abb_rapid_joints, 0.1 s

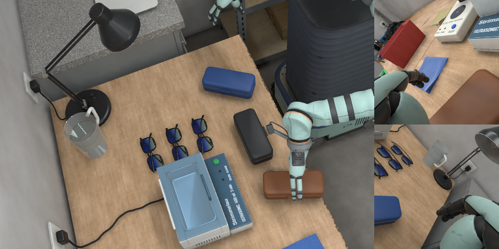R joints 118 33 -92 110 -139 93 -101, 465 44 225, 0 0 -100, 100 0 0, 81, tips 13 -10 103, 18 89 104, 3 89 105. L joints 26 84 -27 95 73 -92 121, 470 577 92, 0 0 -100, -34 -94 0, 81, tips 12 29 91, 18 -107 93, 3 -108 93. Torso joints 204. Camera 728 1006 1359, -1 -49 -87, -94 30 -16
T_ROB_R: MoveAbsJ [118.3,33.3,-91.9,110.0,-139.3,93.3,-100.8], vmax, fine, tool0;
T_ROB_R: g_MoveTo 80.6;
T_ROB_R: Set_thumb [12.6,-10.2,103.3];
T_ROB_R: Set_index [17.8,89.0,104.3];
T_ROB_R: Set_middle [3.4,89.5,105.3];
T_ROB_L: MoveAbsJ [25.8,84.4,-27.2,94.5,73.4,-92.5,120.8], vmax, fine, tool0;
T_ROB_L: g_MoveTo 80.6;
T_ROB_L: Set_thumb [12.5,29.4,91.2];
T_ROB_L: Set_index [17.7,-106.8,92.8];
T_ROB_L: Set_middle [3.3,-108.2,93.0];
Set_torso [203.9];

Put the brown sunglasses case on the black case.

T_ROB_L: MoveAbsJ [25.3,81.7,-28.3,92.9,69.7,-90.2,120.1], vmax, fine, tool0;
T_ROB_L: Set_thumb [12.5,19.2,98.4];
T_ROB_L: Set_index [17.8,-96.8,99.6];
T_ROB_L: Set_middle [3.3,-96.6,101.2];
